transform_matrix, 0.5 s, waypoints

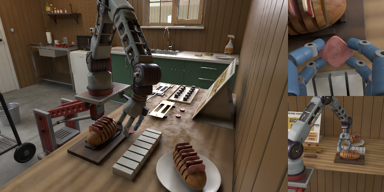R 692 -320 52, -33 1 -94, 10 99 -2, 37, tips 19 -26 146, 18 26 146, -18 26 146, -18 -26 146. Camera 1030 -850 446, -42 83 -37, 89 45 1
matrix: -0.939 0.101 -0.328 0.692 0.103 0.995 0.012 -0.320 0.328 -0.023 -0.945 0.052; gripper: 0.037; thumb: 0.019 -0.026 0.146; index: 0.018 0.026 0.146; middle: -0.018 0.026 0.146; ring: -0.018 -0.026 0.146

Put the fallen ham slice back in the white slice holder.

matrix: -0.881 0.370 -0.296 0.702 0.371 0.927 0.054 -0.315 0.294 -0.062 -0.954 0.062; gripper: 0.022; thumb: 0.019 -0.021 0.144; index: 0.018 0.019 0.144; middle: -0.018 0.019 0.144; ring: -0.018 -0.018 0.144
